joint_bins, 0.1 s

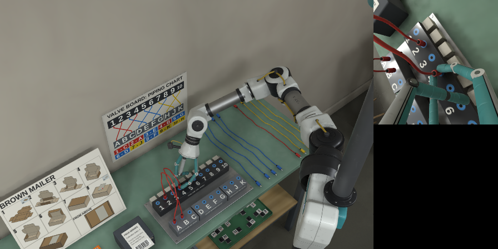R joints 79 62 -103 92 -69 48 -62, 533 -186 74, 11 49 -87, -16 -85 -50, 37, tips 0 53 155, 11 3 200, -10 1 199. Torso joints 403. Base. Camera 153 752 1565, 23 -63 -74, -95 -32 -2

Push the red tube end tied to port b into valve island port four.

128 128 128 127 128 128 127 33 128 128 128 128 128 128 128 128 128 128 128 128 128
